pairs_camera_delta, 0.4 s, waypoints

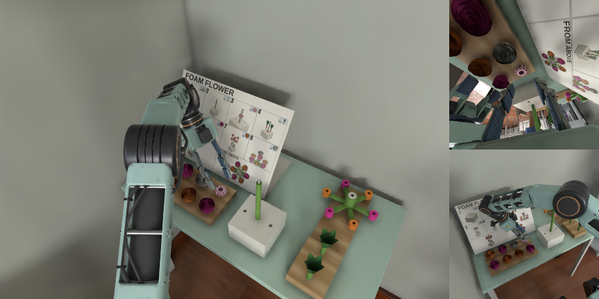R -19 84 942, 39 87 32, 77 -49 40, 52. Base. Camera 842, -6 -68 -73

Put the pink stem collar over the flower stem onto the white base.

position x=+0 y=+4 z=+4 rotation rx=+0.3 ry=-0.1 rz=+0.2 | base forward=+0 left=+0 turn_left=+0.0
